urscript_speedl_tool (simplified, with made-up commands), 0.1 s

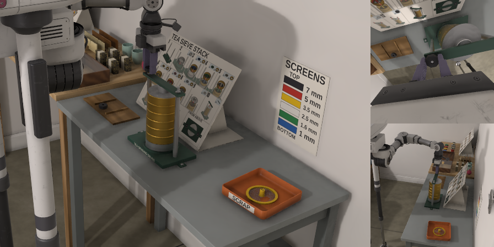R -78 703 1736, 0 100 0, 55 0 -83, 29. Base. Camera 959, 2 46 89, 100 -5 0

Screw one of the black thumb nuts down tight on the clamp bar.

speedl(in_tool([0.000, 0.000, 0.000, 0.01, -0.01, 2.12]), a=5)
rq_move(212)
set_base([0.000, 0.000, 0.00])
